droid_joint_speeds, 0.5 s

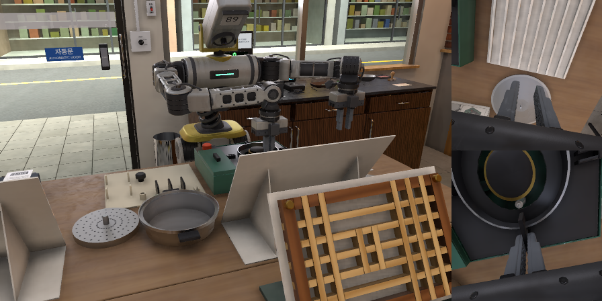R joints 84 4 -84 84 -97 95 -101, 421 53 104, 0 0 -100, 1 100 0, 5. L joints 88 65 -77 101 92 -102 36, 432 333 174, -1 0 -100, 1 100 0, 24. Torso joints 376. Base. Camera 1477 -443 564, -89 29 -36, 31 95 -1

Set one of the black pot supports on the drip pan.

[-0.01, 0.00, -0.01, 0.00, -0.01, -0.02, 0.00, 0.96, 0.00, 0.00, 0.00, 0.00, 0.00, 0.00, 0.00, 0.78, 0.000, 0.000, 0.000, 0.000]
